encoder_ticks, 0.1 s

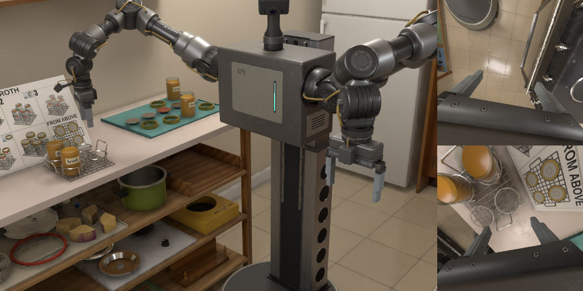R joints -25 122 8 101 -63 24 -47, 419 -580 143, 1 0 -100, -29 -96 -1, 84. L joints -10 126 11 116 -72 30 128, 375 510 227, 0 0 -100, 0 100 0, 110. Torso joints 689. Base. Camera 1330 1070 801, -63 -67 -39, -71 70 -4
1758,3433,2136,3192,1330,2322,1513,84,1938,3476,2169,3373,1232,2394,3504,110,689,0,0,2048

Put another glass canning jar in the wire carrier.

1914,3374,2016,3216,1267,2296,1434,84,1938,3476,2169,3373,1232,2394,3504,110,689,0,0,2048
